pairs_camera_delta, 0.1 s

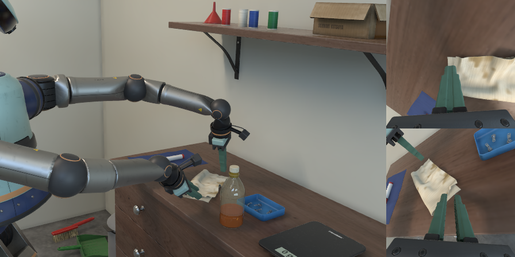R 10 190 1306, 43 39 82, 37 75 -55, 14. L 103 133 1505, 8 84 53, -37 52 -77, 0. Camera 581, 3 -96 -28

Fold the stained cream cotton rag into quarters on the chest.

R: position x=+1 y=+0 z=+1 rotation rx=-0.8 ry=-0.3 rz=-1.8 | L: position x=+0 y=+0 z=+0 grip=+1
